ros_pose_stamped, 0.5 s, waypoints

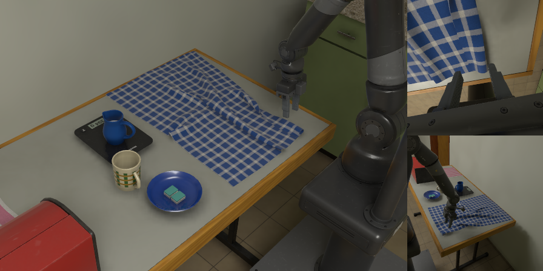R 360 -32 81, -16 0 -99, 5 -100 -1, 46. Camera -289 1134 1077, 50 -57 -66, -72 -69 5
pose: {position: {x: 0.3597, y: -0.0323, z: 0.0811}, orientation: {x: -0.996, y: -0.025, z: 0.081, w: 0.003}}
gripper: {position: 0.0456}

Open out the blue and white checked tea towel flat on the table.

pose: {position: {x: 0.3424, y: -0.0370, z: 0.0767}, orientation: {x: -0.996, y: -0.020, z: 0.093, w: 0.001}}
